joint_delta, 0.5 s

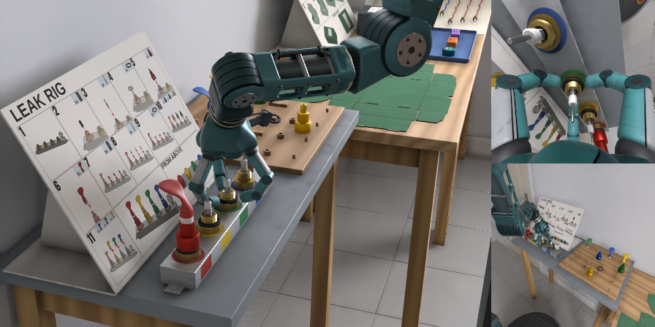R joints -30 11 81 -40 -96 -86, 421 115 30, 0 0 -100, -39 92 0, 43, tips 0 -30 136, 25 15 137, -26 15 137. Torso joints 842. Base. Camera 262 1167 605, 11 -90 -43, -99 -12 0

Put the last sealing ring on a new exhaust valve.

R500500596489427437501t500500500i500500500m499500500 B500500500
